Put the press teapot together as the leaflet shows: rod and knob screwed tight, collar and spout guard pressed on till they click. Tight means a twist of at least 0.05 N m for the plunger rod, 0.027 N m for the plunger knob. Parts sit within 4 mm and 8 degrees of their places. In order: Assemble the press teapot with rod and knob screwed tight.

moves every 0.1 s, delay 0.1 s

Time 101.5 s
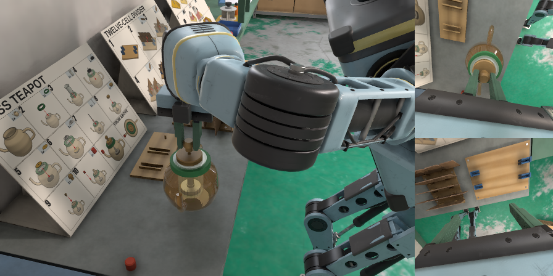C535 R531586544500600500523500597110e604524568 L490612402500600500595500469024e520549331

L500504499500551500500e499503499
L499503499500553500500e499505499
L499503500500553500500e499506499
L500503500500553500500e499506500
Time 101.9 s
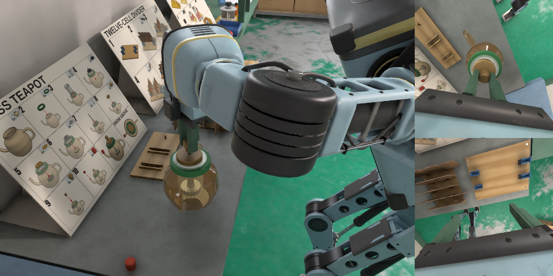C535 R531586544500600500523500597110e604524568 L490612402500600500547500412024e520551331

L500503500500553500500e499505499
L500503500500553500500e499505499
L499503500500553500500e499504500
L500503499500553500500e499505500
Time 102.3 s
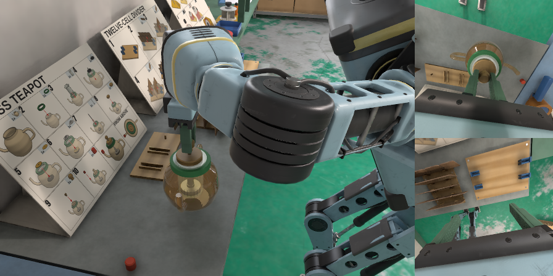C535 R531586544500600500523500597110e604524568 L490613402500600500469500405024e519553331

L500503499500552500500e499505499
L499503500500553500500e499505499
L499503500499553500500e498505501
L500503500499553500500e499505499
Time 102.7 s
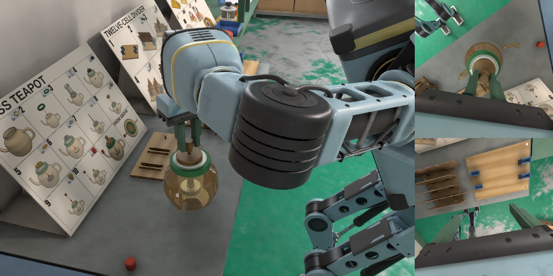C535 R531586544500600500523500597110e604524568 L490613402500600500411501455024e519554330

L499503499500553500500e499504500
L499503499500553500500e500503499
L499503499500553500500e500504499
L500503500500553500500e499505500
